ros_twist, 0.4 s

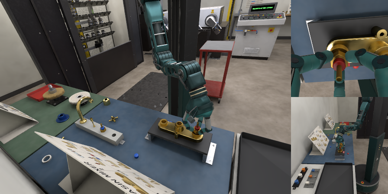R 106 486 120, 0 0 -100, 8 -100 0, 24, tips 0 -21 151, 17 10 151, -18 10 151. Base. Camera 408 827 568, -23 -81 -54, -94 34 -10

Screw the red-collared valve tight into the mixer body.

twist: {linear: {x: -0.001, y: 0.000, z: 0.000}, angular: {x: 0.01, y: 0.01, z: 0.18}}
gripper: {position: 0.022}
thumb: {thumb_x: 0.000, thumb_y: -0.021, thumb_z: 0.009}
index: {index_x: 0.028, index_y: 0.015, index_z: 0.013}
middle: {middle_x: -0.029, middle_y: 0.017, middle_z: 0.014}
cmd_vel: {linear: {x: 0.000, y: 0.000}, angular: {z: 0.000}}
